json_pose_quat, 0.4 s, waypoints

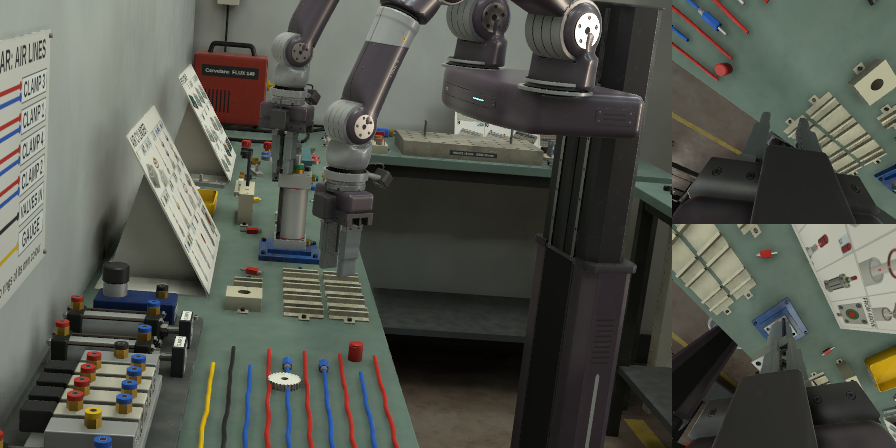R 472 -94 183, 1 0 -100, 82 -57 1, 12. L 473 339 111, 0 0 -100, 34 -94 0, 39. Base. Camera 931 1868 543, -27 -93 -22, -96 26 9
{"right": {"position": [0.472, -0.094, 0.183], "rotation": [0.002, 0.886, 0.463, 0.002], "gripper": 0.012}, "left": {"position": [0.473, 0.339, 0.111], "rotation": [0.002, 0.985, 0.173, 0.000], "gripper": 0.039}, "base": [0.000, 0.000, 0.000]}

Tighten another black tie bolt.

{"right": {"position": [0.473, -0.095, 0.183], "rotation": [0.002, 0.950, 0.311, 0.001], "gripper": 0.000}, "left": {"position": [0.473, 0.338, 0.111]}, "base": [0.000, -0.001, 0.000]}
